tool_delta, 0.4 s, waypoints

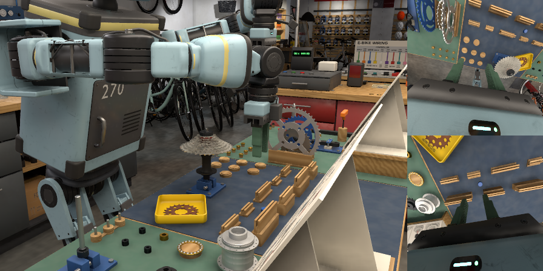R 135 278 910, 0 100 0, 46 0 89, 35. L 177 119 1217, -1 100 0, -46 0 -89, 50. Camera 451, 0 26 97, 100 0 0

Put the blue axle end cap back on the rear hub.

R488521624500500500510 L500500500
